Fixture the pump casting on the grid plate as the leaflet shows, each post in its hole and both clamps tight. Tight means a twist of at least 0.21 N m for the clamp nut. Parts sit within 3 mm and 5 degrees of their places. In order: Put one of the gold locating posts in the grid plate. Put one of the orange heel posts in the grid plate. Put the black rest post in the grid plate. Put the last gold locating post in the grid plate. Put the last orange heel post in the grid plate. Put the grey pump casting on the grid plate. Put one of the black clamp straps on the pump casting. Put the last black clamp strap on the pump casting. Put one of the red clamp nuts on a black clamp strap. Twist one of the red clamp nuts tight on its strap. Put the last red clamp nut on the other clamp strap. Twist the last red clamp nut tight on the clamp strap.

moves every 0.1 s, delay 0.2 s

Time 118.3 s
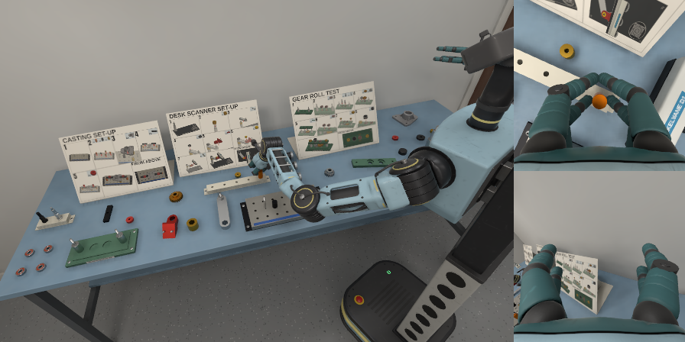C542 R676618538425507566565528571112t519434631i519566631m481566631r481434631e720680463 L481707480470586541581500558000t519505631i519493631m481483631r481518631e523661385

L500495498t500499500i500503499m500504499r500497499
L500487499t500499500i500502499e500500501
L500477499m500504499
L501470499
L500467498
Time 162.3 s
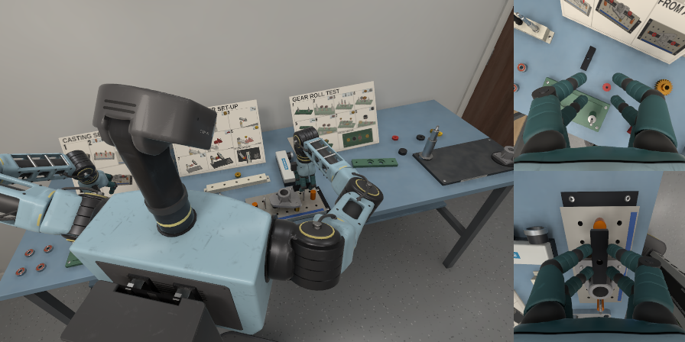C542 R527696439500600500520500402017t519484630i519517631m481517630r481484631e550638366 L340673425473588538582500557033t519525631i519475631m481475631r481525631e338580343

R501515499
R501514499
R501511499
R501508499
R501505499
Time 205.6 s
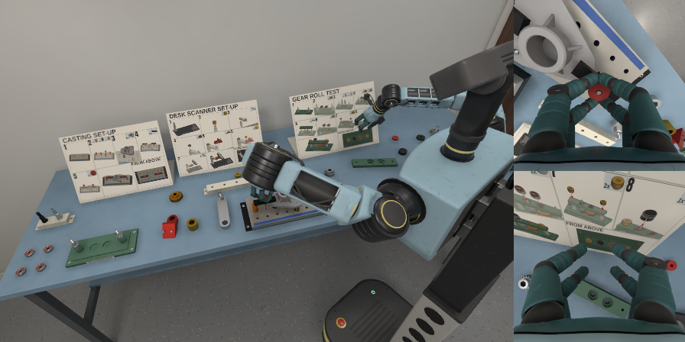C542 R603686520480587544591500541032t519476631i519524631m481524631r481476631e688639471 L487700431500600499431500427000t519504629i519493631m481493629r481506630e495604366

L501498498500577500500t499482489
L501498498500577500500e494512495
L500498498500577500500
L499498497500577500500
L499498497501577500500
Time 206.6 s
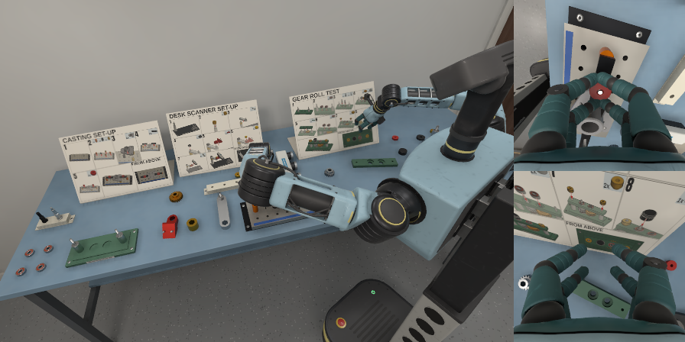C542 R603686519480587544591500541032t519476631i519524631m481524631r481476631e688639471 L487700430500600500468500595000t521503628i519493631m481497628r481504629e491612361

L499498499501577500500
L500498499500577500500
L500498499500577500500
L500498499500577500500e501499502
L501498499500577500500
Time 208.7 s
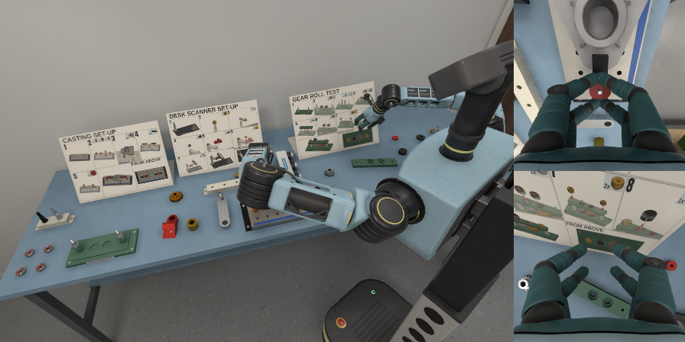C542 R603686520480587544591500541032t519476631i519524631m481524631r481476631e688639471 L487700431500600500519500402000t521503628i519492631m481497628r481504629e490613360

L501497497500497500500t499514503i500491500m500486503r500513502
L501497497500495500500t498515503i500490501m500484504r500516503
L501497497500491500500t498515503i500490501m500483504r500517504
L501500499500473500500t498507501i500493501m500489502r500511502
L500501500500452500500t499501500i500498500m500497500r500503500
L500500500500436500500t500498500i500501500m500501500r500499500
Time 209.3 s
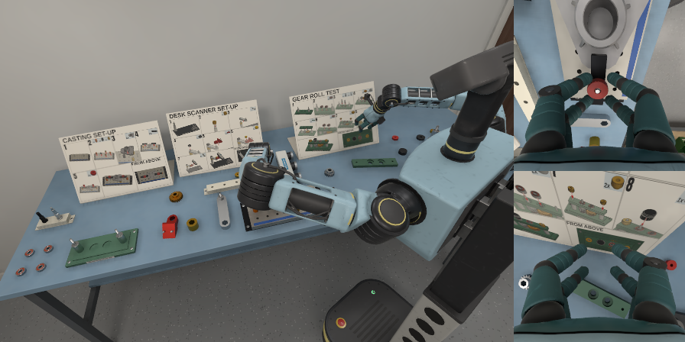C542 R604686519480587544591500541032t519476631i519524631m481524631r481476631e688639471 L487699430500600500526500403021t519519631i519482631m481481631r481518631e490613360

L500499499500428500500m500503500
L500499498500425500500m500502500r500498500
L501499498500423500500e504493506
L500499499500423500500
L500500499500423500500
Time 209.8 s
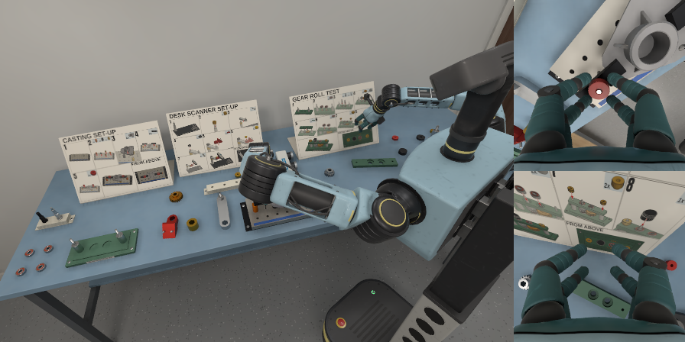C542 R603686519480587544591500541032t519476631i519524631m481524631r481476631e688639471 L487700430500600500590500456020t519518631i519482631m481481632r481519631e491610362

L500499500500423500500
L500499499500423500500
L501499499500423500500e505492506
L500499499500423501500e502498503
L501500499500424500500
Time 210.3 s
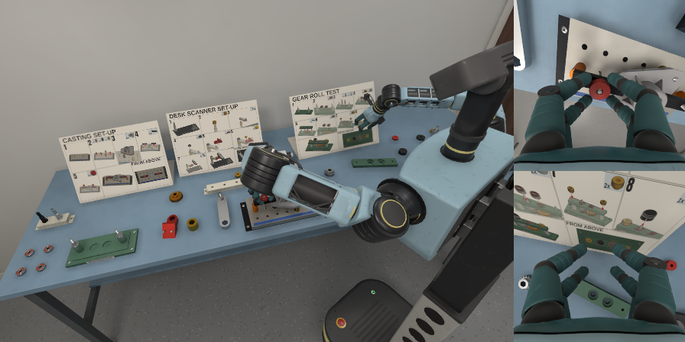C542 R603686519480587544591500541032t519476631i519524631m481524631r481476631e688639471 L487700431500600500583500555020t519518631i519482631m481481632r481518631e493606364

L500500499500424500500e500502501
L500499499500424500500e501500502
L500499498500423500500e498503499
L500499498500423500500
L501500499500423500500e499502501
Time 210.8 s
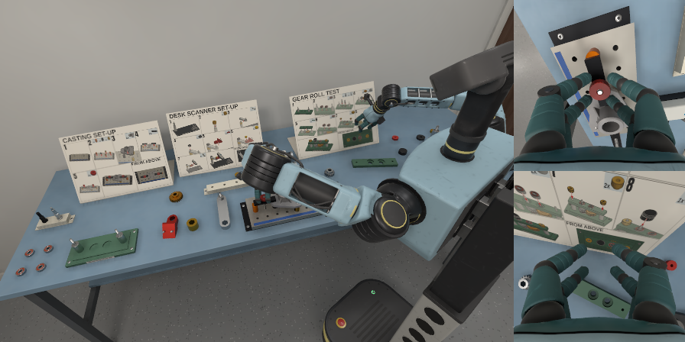C542 R603686519480587544591500541032t519476631i519524631m481524631r481476631e688639471 L487700431500600500496500600020t519518631i519482631m481481632r481518631e494605365

L501500499500423500500e500501502
L500500499500423500500e500502502
L500499499500423500500e500502501
L500499499500423500500
L501499499500423500500e500501501
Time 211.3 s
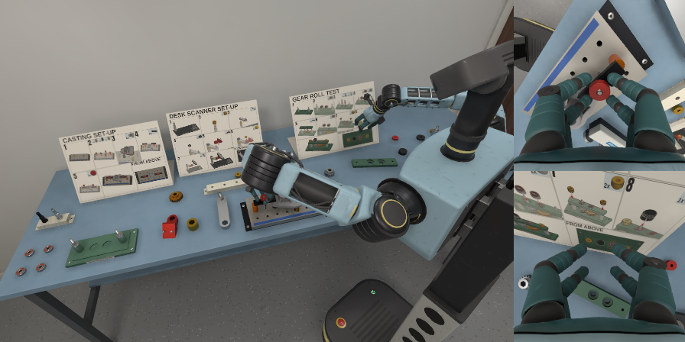C542 R603686519480587544591500541032t519476631i519524631m481524631r481476631e688639471 L487700430500600500412500547020t519518631i519482631m481481632r481518631e494605365

L501499499500423500500e500501502
L500500498500423500500e498504499
L500500498500423500500e499503501
L500500499500424500500
L500499499501427500500
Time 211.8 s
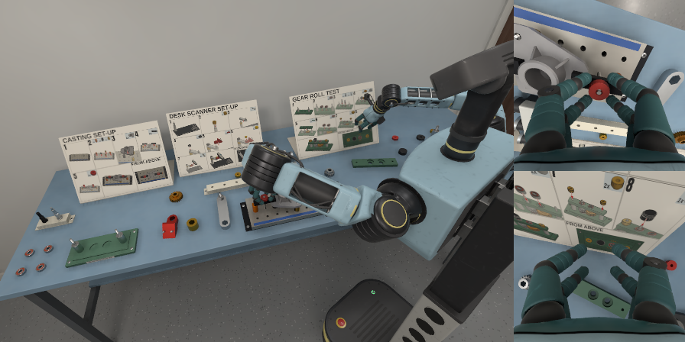C542 R603686519480587544591500541032t519476631i519524631m481524631r481476631e688639471 L487700430500600500415499448020t519518631i519482631m481481632r481518631e494605365

L500499499501446500500
hold
hold
hold
hold
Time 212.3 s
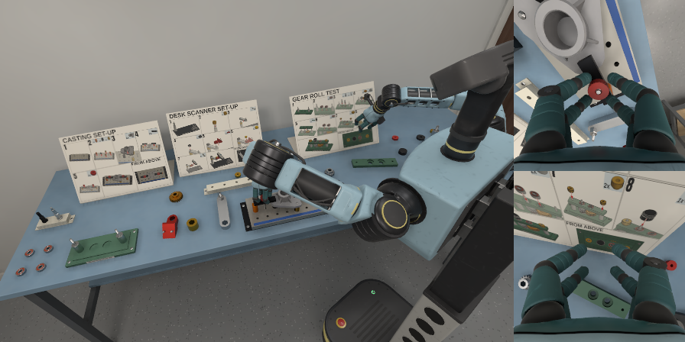C542 R603686519480587544591500541032t519476631i519524631m481524631r481476631e688639471 L487700430500600500473500404020t519518631i519482631m481481632r481518631e495603366

hold
L501500499t500494500i500505500m500506500r500494500
L501500500500501500500
L501500500500502500500t500494500i500506500m500506500r500494500
L501500499500503500500t500494500i500506500m500506500r500494500
L501500499500503500500t500494500i500506500m500506500r500494500
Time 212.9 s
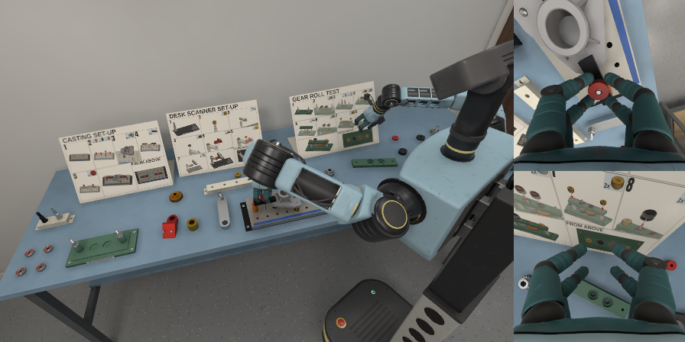C542 R603686519480587544591500541032t519476631i519524631m481524631r481476631e688639471 L487700431500600500476500403011t519513631i519486631m481486632r481514631e495603366

L501500498500503500500t500498499i500501499m500502499r500498499
L500500499500503500500t500491496i500514494m500515493r500485493
L500500499500506500500t500483491i500526485m500527484r500473484
L500499499500525500500t500478486i500533477m500534476r500466476
L501499498500546500500t499479487i500532478m500533477e494510495
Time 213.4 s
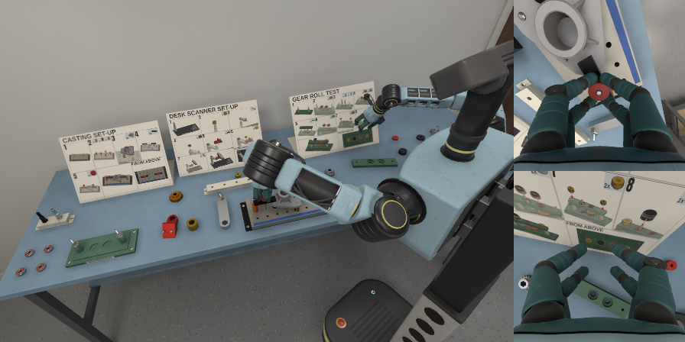C542 R603686519480587544591500541032t519476631i519524631m481524631r481476631e688639471 L487700431500600500472500404000t519507630i519491630m481491631r481509631e495603366

L501498498500564500500i500531479m500531479r500470479
L501498498500572500500t498482489m500530479
L501498498500575500500
L501498498500577500500e493513494
L500498498500577500500
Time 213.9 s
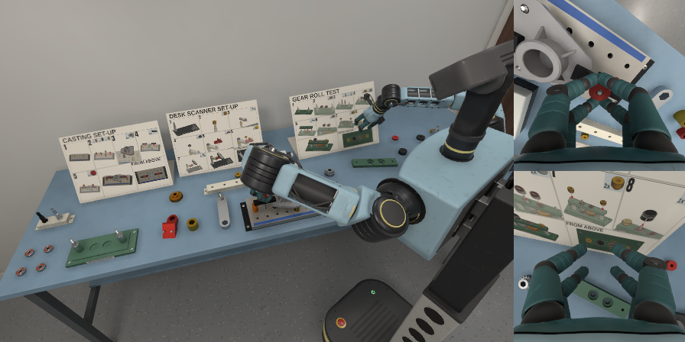C542 R603686520480587544591500541032t519476631i519524631m481524631r481476631e688639471 L487700431500600500418500443000t520503628i519493630m481495629r481506629e494606365

L500498498500577500500
L500498498500577500500
L500498498500577501500e496510496
L500498498500577501500
L500498498500577500500e499503499
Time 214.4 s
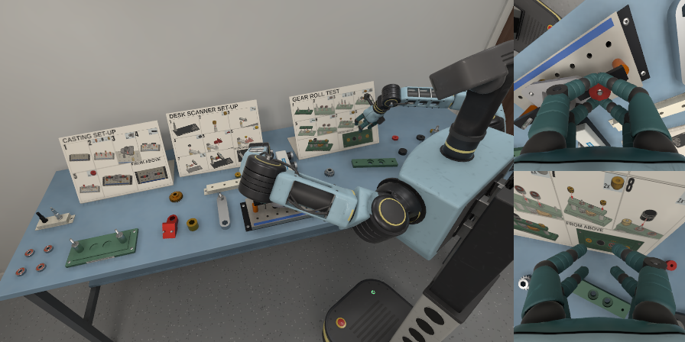C542 R603686520480587544591500541032t519476631i519524631m481524631r481476631e688639471 L487700431500600500409501541000t520503628i519493630m481495629r481506630e491610362

L500498498500577500500
L500498499500577500500
L500498499501577500500
L500498499501577500500
L500498499501577500500
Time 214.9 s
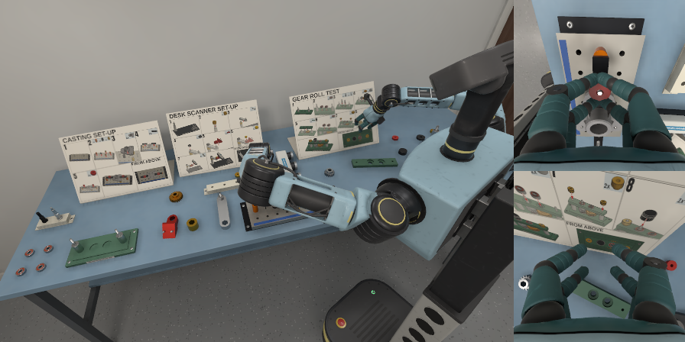C542 R603686519480587544591500541032t519476631i519524631m481524631r481476631e688639471 L487700431500600499489501599000t520503628i519493630m481495629r481506630e491612362

L500498499500577500500
L501497499500577501500
L501497499500577500500e501498501
L501497499501577500500
L501497499500576500500
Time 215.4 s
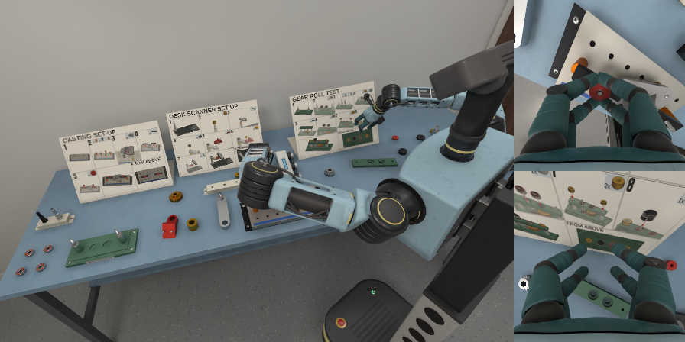C542 R603686519480587544591500541032t519476631i519524631m481524631r481476631e688639471 L487700431500600499580501560000t520503628i519493630m481495629r481506630e490613361

L501497499500576500500
L501497499500577500500e500501501
L501497498500577500500
L501497498500577500500e501498501
L501497498500577500500
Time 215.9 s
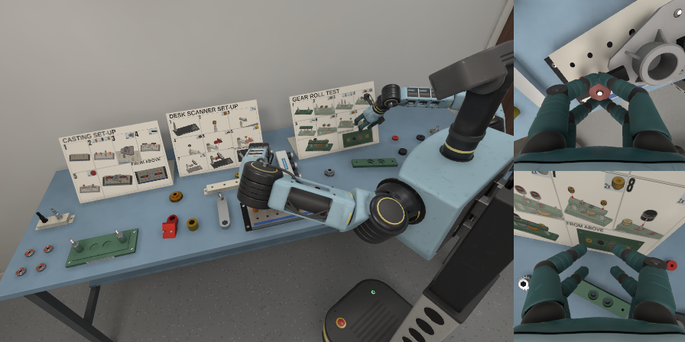C542 R603686519480587544591500541032t519476631i519524631m481524631r481476631e688639471 L487700431500600499593500463000t520503628i519493630m481495629r481506630e490613361

L501497498500573500500
L501497498500554500500
L501497498500532500500
hold
hold
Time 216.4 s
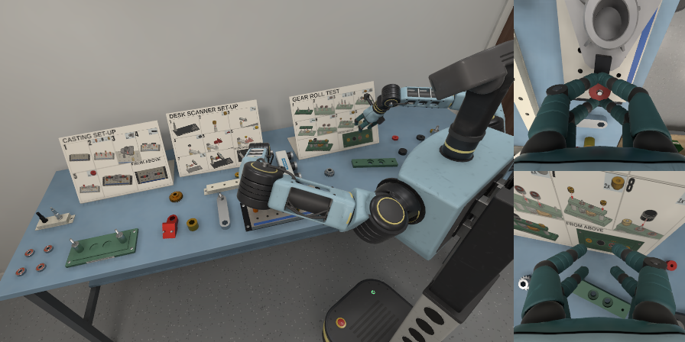C542 R603686520480587544591500541032t519476631i519524631m481524631r481476631e688639471 L487701431500600500526500404000t520503628i519493630m481495629r481506630e490613361

hold
hold
L501497498500499500500i500530479
L501497498500498500500t499490494i500522487m500521487r500479487
L501497498500497500500t499504500i500504497m500503497r500497497
L501497498500496500500t499513502i500491501m500489501r500510501
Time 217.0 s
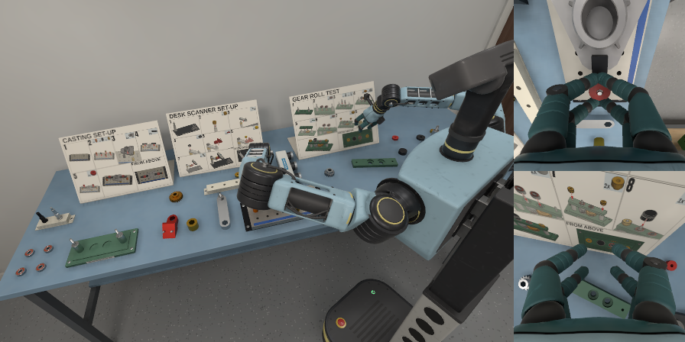C542 R603686520480587544591500541032t519476631i519524631m481524631r481476631e688639471 L487701431500600500519500402000t520503628i519493630m481495629r481506630e490614360

L501497498500496500500t499514502i500488501m500487501r500512501
L501498498500491500500t499512503i500488502m500487502r500513502
L501500498500473500500t499505501i500492501
L500500499500452500500t499501500i500498500m500498500r500502500
L500500499500436500500i500501500m500501500r500499500
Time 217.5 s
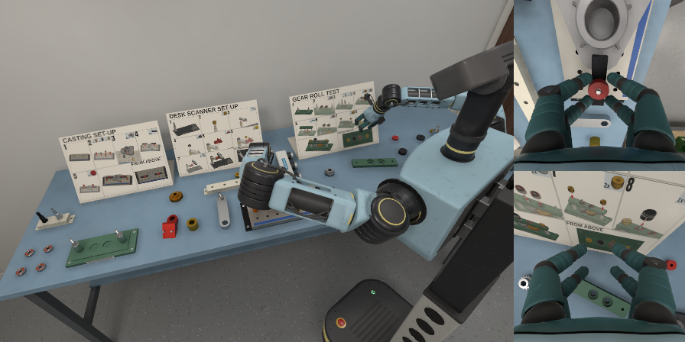C542 R604686519480587544591500541032t519476631i519524631m481524631r481476631e688639471 L487700430500600500526500403021t519519631i519482631m481482631r481518631e490613360

L500499499500428500500t500499500
L500499499500425500500
L500499499501424500500i500501500
L500499499501423500500
L501500499500423500500
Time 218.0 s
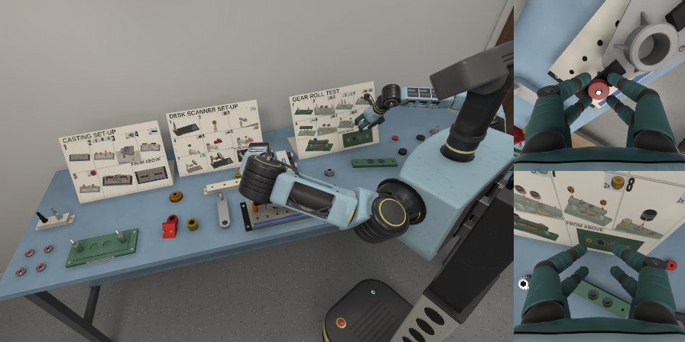C542 R603686519480587544591500541032t519476631i519524631m481524631r481476631e688639471 L487700431500600499590500457020t519518631i519481631m481482631r481518631e491610362

L500499499500423500500e505492507
L500499499500423500500
L500499499500423500500e503496504
L500499498500423500500e502498503
L501500499500424500500e502499503
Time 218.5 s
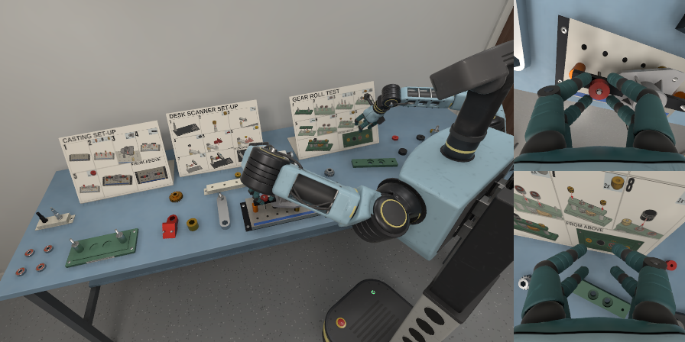C542 R603686519480587544591500541032t519476631i519524631m481524631r481476631e688639471 L487700431500600500583500555020t519518631i519482631m481482631r481518631e493606365

L501500499500424500500e500501501
L501500499500424500500e500501502
L500499499500423500500e499502500
L500499499500423500500
L500499499500423500500e499503500
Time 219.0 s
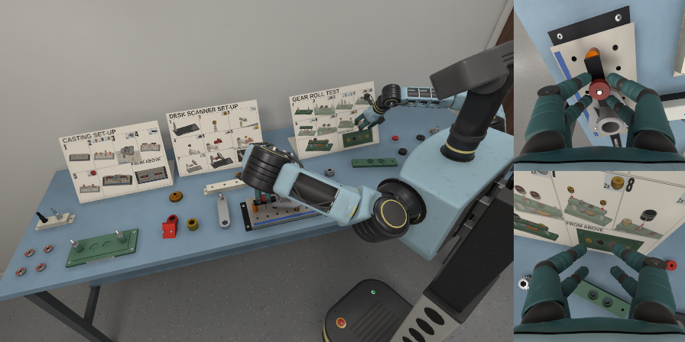C542 R603686519480587544591500541032t519476631i519524631m481524631r481476631e688639471 L487700431500600500506500600020t519518631i519482631m481482631r481518631e494605365

L500499499500423500500
L500500498500423500500e499503500
L501500498500423500500e500501501
L501500498500423500500e500501502
L501499499500423500500e500501501
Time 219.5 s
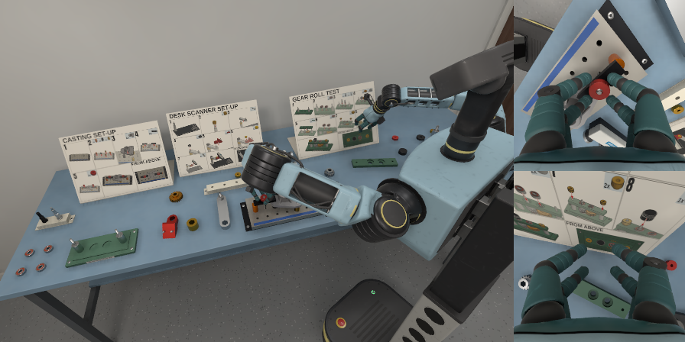C542 R603686519480587544591500541032t519476631i519524631m481524631r481476631e688639471 L487700431500600500412500547020t519518631i519482631m481482631r481518631e494605365

L500499499500423500500
L500499499500423500500e499503501
L500499499500423500500
L500500499500423500500e502499503
L500500499501427500500
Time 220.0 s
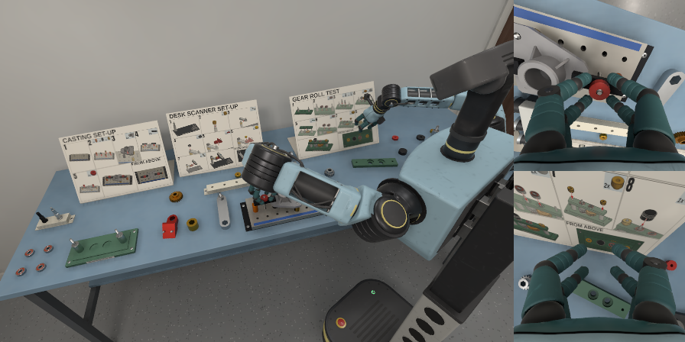C542 R603686519480587544591500541032t519476631i519524631m481524631r481476631e688639471 L487700431500600500415499448020t519518631i519482631m481482631r481518631e494605365

L500500499501447500500
L500499499501469500500
hold
hold
hold
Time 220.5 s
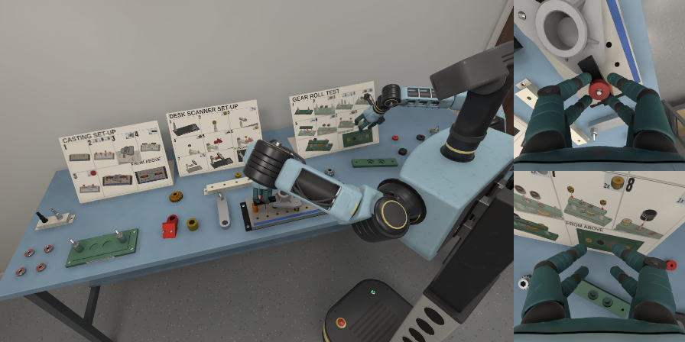C542 R603686519480587544591500541032t519476631i519524631m481524631r481476631e688639471 L487700431500600500473500404020t519518631i519482631m481482631r481518631e495603366

hold
L501499499500501500500t500495500i500505500m500505500r500495500
L501500499
L500500499500502500500t500495500i500505500m500505500r500495500
L500500498500503500500t500495500i500505500m500505500r500495500
L500499498500503500500t500495500i500505500m500505500r500495500
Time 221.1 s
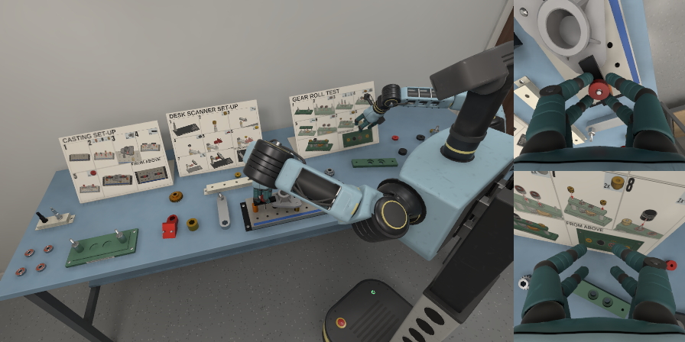C542 R603686519480587544591500541032t519476631i519524631m481524631r481476631e688639471 L487700431500600500476500403013t519514631i519485631m481485631r481515631e495603366

L500499498500503500500t500495500i500505500m500505500r500495500
L500499499500503500500t500501500i500506500m500500499r500495500
L500500499500506500500i500507499m500500499r500494499
L500500499500525500500t500494498i500508497m500508497r500493497
L500500499500546500500t500484493i500520489m500522490r500481489
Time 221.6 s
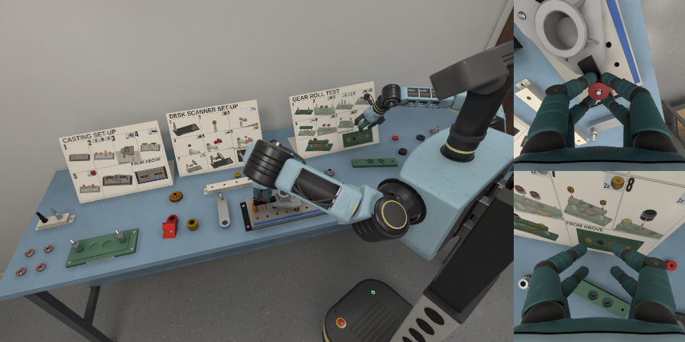C542 R603686519480587544591500541032t519476631i519524631m481524631r481476631e688639471 L487700430500600500472500404004t519510632i519489632m481488632r481510632e495603366

L500500499500564500500t500477488i500531480m500533481r500469480e492513494
L500499498500572500500t499479487i500534476m500534477r500466476
L501499498500575500500
L501498498500576500500m500529479r500468478
L501498498500577500500
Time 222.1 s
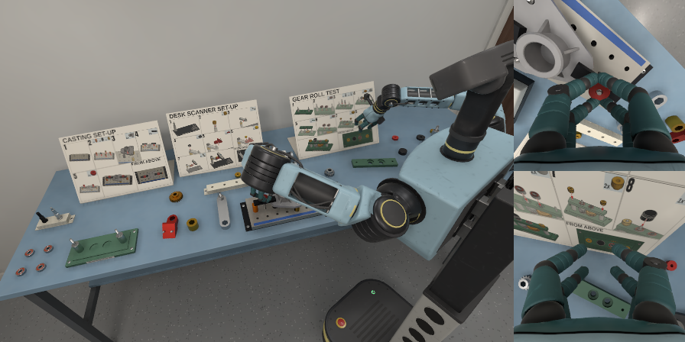C542 R603686520480587544591500541032t519476631i519524631m481524631r481476631e688639471 L487700431500600500424500435000t520504629i519493631m481495629r481507630e493606365

L501498498500577500500e495511495
L500498498500577500500
L500498498500577501500
L500498498501577501500
L500498498501577500500e496509496
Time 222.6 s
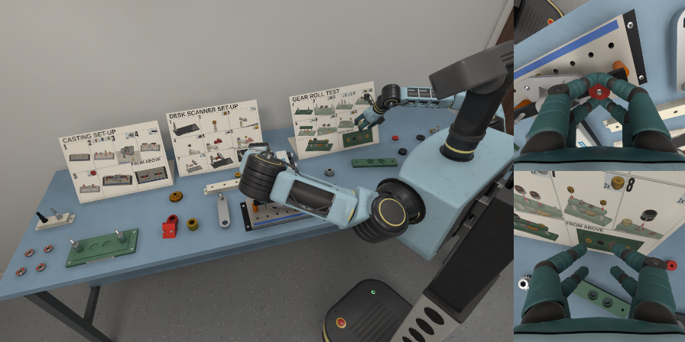C542 R603686520480587544591500541032t519476631i519524631m481524631r481476631e688639471 L487700431500600500405501531000t520503629i519493631m481495629r481506630e491610362

L500498498500577500500
L500498498500577500500
L500498498500577500500
L500498498500577500500
L500498498501577500500e500500500
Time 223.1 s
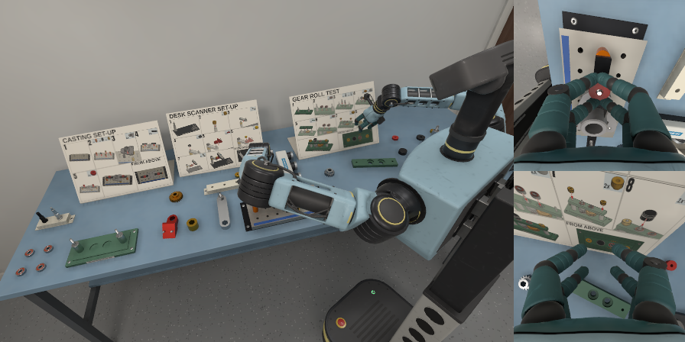C542 R603686520480587544591500541032t519476631i519524631m481524631r481476631e688639471 L487700431500600500478500598000t520504629i519493631m481495629r481506630e490613361

L500498498501577500500
L500498498501577500500
L500498498500577500500e501498502
L501498499500577500500
L501498499500577500500
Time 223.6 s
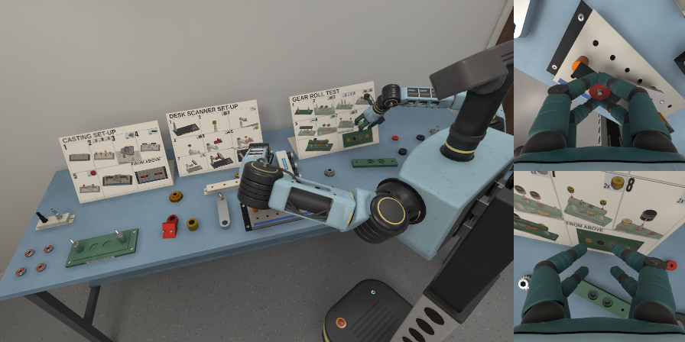C542 R603686520480587544591500541032t519476631i519524631m481524631r481476631e688639471 L487700431500600500573500568000t520504629i519493631m481496629r481506630e490613361

L501498499500577500500
L501498498500577500500e501499501
L501498498500577500500
L501498498500577500500
L501498498500577500500e501499502
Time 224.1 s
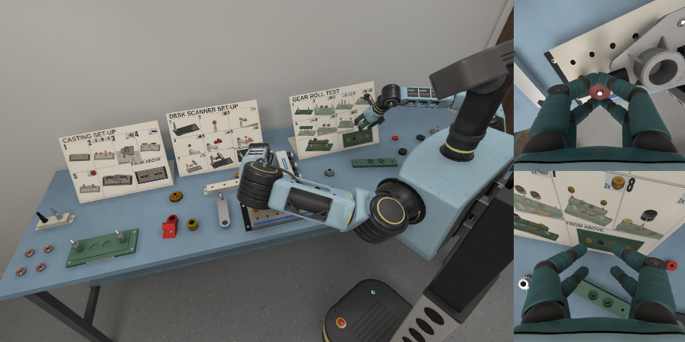C542 R603686519480587544591500541032t519476631i519524631m481524631r481476631e688639471 L487701431500600500596500472000t520503629i519493631m481496629r481506630e490613361

L501498498500573500500
L501497498500554500500
hold
hold
hold
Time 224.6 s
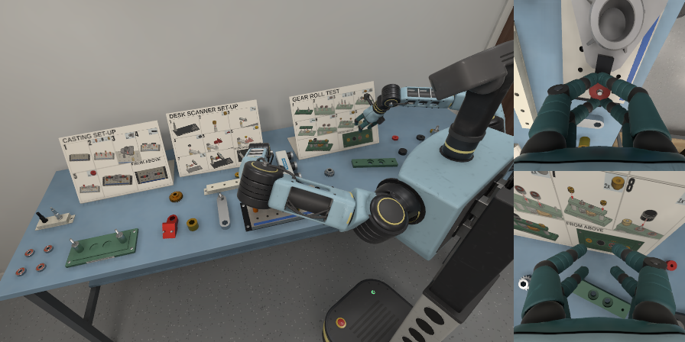C542 R603686520480587544591500541032t519476631i519524631m481524631r481476631e688639471 L487701431500600500531500405000t520503629i519493631m481496629r481506630e490613361

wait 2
Lt499482489i500532477m500528480r500469478
L501498498500499500500t499489494i500524485m500520488r500478486
L501498498500498500500t499503499i500505495m500502497r500496496
L501498497500497500500t499513503i500491500m500488502r500510501
L501498498500495500500t499515503i500489500m500486502r500512501
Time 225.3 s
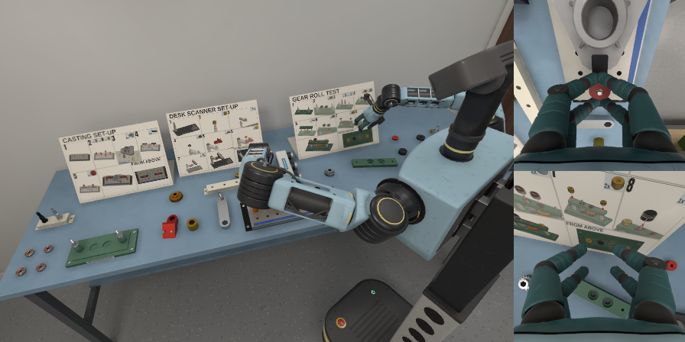C542 R603686520480587544591500541032t519476631i519524631m481524631r481476631e688639471 L487701431500600500519500402000t520503629i519493631m481496629r481506630e490613361

L501497498500491500500t499514503i500489501m500486502r500513502
L501499499500473500500t499506501i500492501m500489501r500507501
L500500499500453500500t499501500i500498500m500497500r500502500
L500500499500436500500t499498500i500501500m500501500r500499500
L500499499500428500500m500503500
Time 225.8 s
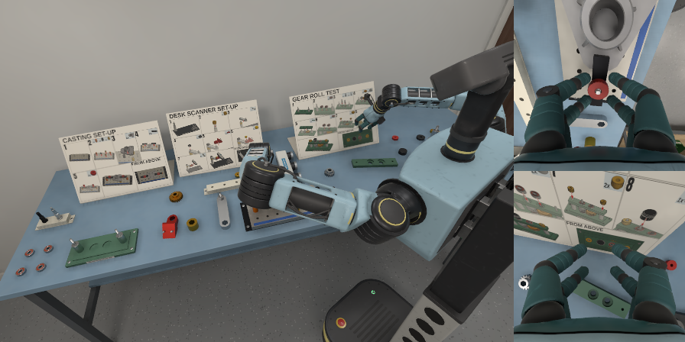C542 R603686519480587544591500541032t519476631i519524631m481524631r481476631e688639471 L487700430500600500535500406023t519520632i519480631m481479631r481519631e490613361

L500499499500424500500
L500499499500423500500i500501500e504493506
L500499499500423500500
L501499499500423500500
L500499499500423500500
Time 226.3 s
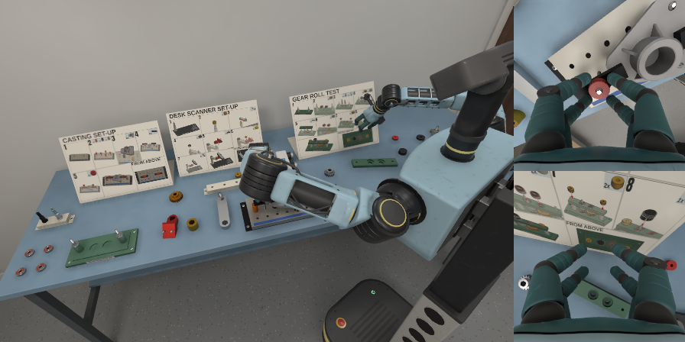C542 R603686519480587544591500541032t519476631i519524631m481524631r481476631e688639471 L487700430500600500597500476020t518518632i519482631m481482631r481518631e492609363

L501499499500423500500
L500500499500424500500e504495505
L500499499500424501500t500500499e502498503
L500500499500423501500
L500500498500423500500e500501501
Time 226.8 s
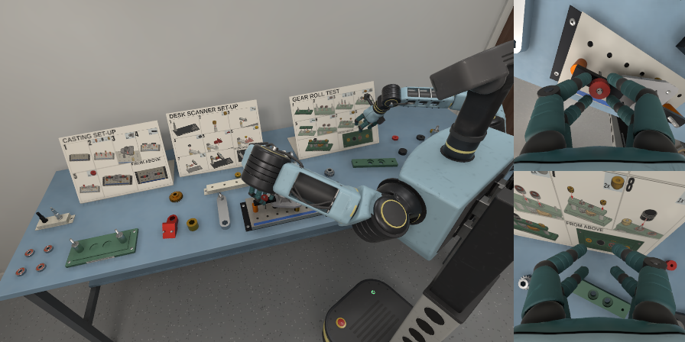C542 R603686519480587544591500541032t519476631i519524631m481524631r481476631e688639471 L487700431500600500570500571019t518518632i519482631m481482631r481518631e494605365

L501499498500423500500e500501502
L500499498500423500500e497505498
L500499499500423500500
L500500499500423500500e499503500
L501500499500423500500
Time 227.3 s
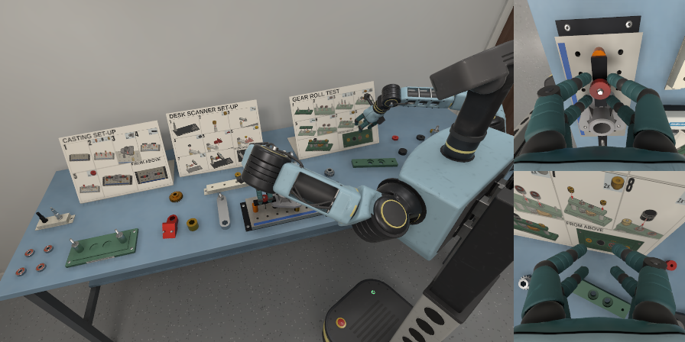C542 R603686519480587544591500541032t519476631i519524631m481524631r481476631e688639471 L487700430500600500485500599019t518518631i519482631m481482631r481518631e494605365

L501500499500423500500e499503501
L501499499500424500500e500501501
L500499499500424500500e500501501
L500499499500423500500e500502501
L500499499500423500500
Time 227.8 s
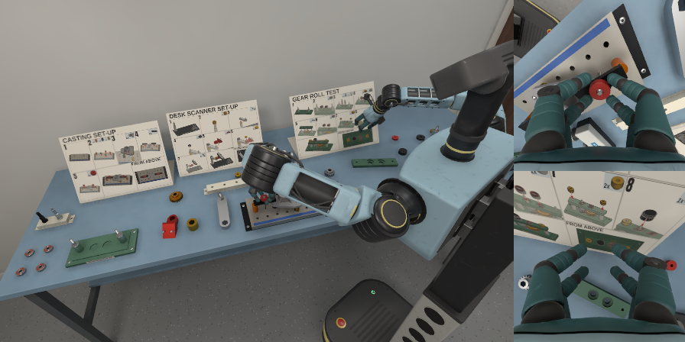C542 R603686519480587544591500541032t519476631i519524631m481524631r481476631e688639471 L487700430500600500407500537019t518518631i519482631m481482631r481518631e494605365

L500500499500423500500e499503501
L500500499500423500500
L500500499500423500500e502498503
L500499499501427500500
L500499499501446500500
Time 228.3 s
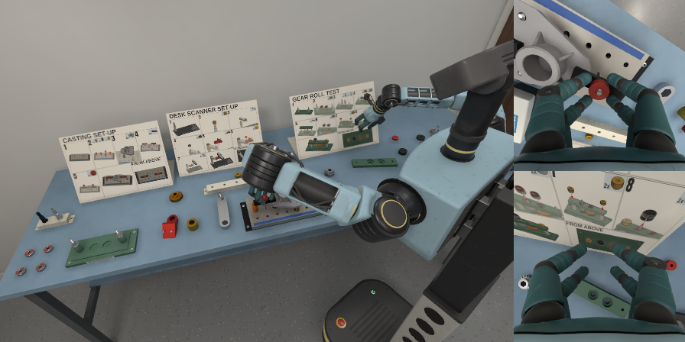C542 R603686519480587544591500541032t519476631i519524631m481524631r481476631e688639471 L487700431500600499427500432019t518518631i519482631m481482631r481518631e494605365

hold
hold
hold
hold
hold
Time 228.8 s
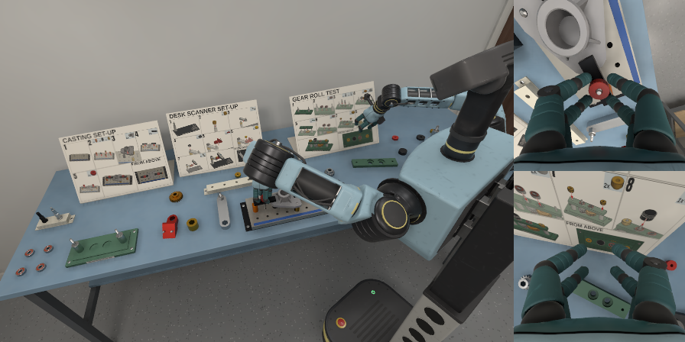C542 R603686519480587544591500541032t519476631i519524631m481524631r481476631e688639471 L487700431500600500476500403019t518518631i519482631m481482631r481518631e495603367

Lt500492500i500507500m500507500r500493500
Lt500487499i500512496m500510498r500487496
Lt500488499i500512496m500511498r500487496
Lt500491498i500512495m500510497r500487495
Lt501488496i500513494m500512496r500487494
Lt500485494m500512495
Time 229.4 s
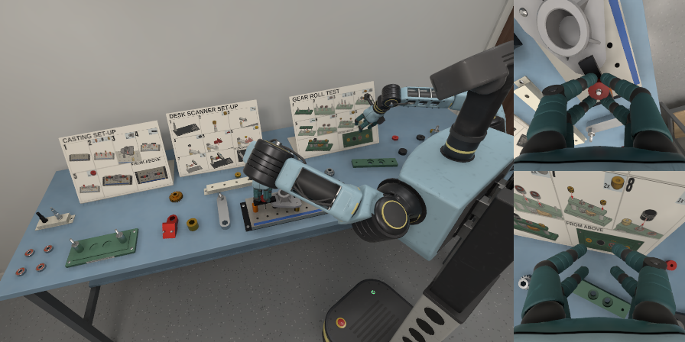C542 R603686519480587544591500541032t519476631i519524631m481524631r481476631e688639471 L487700430500600500476500403002t518509631i519490629m481489631r481509629e495603367

Lt500484492
Lt498487492i500511495
Lt498489492
Lt497491492i500512494m500510495
hold
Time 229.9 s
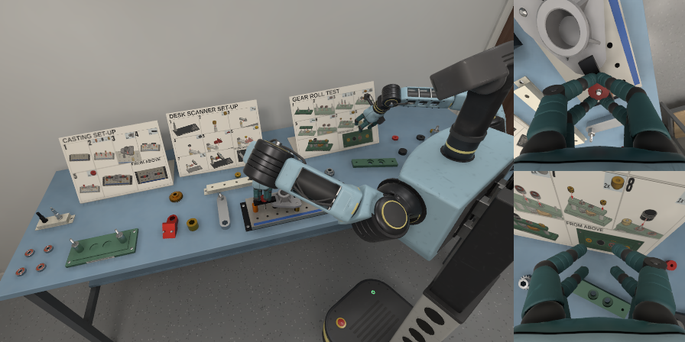C542 R603686519480587544591500541032t519476631i519524631m481524631r481476631e688639471 L487700430500600500476500403000t520502629i519490629m481490631r481508629e495603367

hold
Lt500501502
Lt499502503
L500499499500501500500t499502504
L500499498500511500500t498500502i500510495
L500499498500523500500t497499500
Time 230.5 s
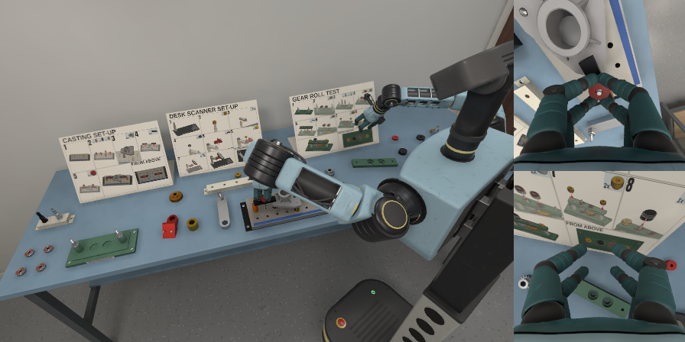C542 R603686519480587544591500541032t519476631i519524631m481524631r481476631e688639471 L487700431500600500476500403000t519505630i519492628m481490630r481508629e496603367

L500499497500541500500t497497497i500509496
L500499498500556500500e493511494
L500499498500566500500
L500499498500570500500
L500499498500572500500
